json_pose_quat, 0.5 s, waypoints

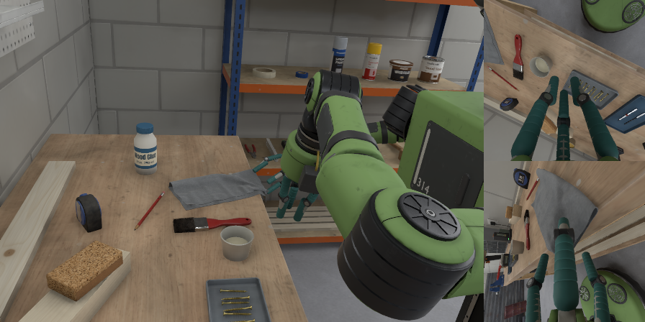R 304 -452 7, 84 34 -42, 13 -88 -45, 68. L 356 -58 163, 9 -24 -97, -76 62 -22, 22. Camera 558 530 538, -17 -89 -43, -99 15 7
{"right": {"position": [0.304, -0.452, 0.007], "rotation": [0.235, -0.841, 0.059, -0.483], "gripper": 0.068}, "left": {"position": [0.356, -0.058, 0.163], "rotation": [0.013, 0.418, -0.899, 0.130], "gripper": 0.022}}

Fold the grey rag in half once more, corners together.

{"right": {"position": [0.330, -0.442, 0.007], "rotation": [0.244, -0.828, 0.059, -0.501]}}
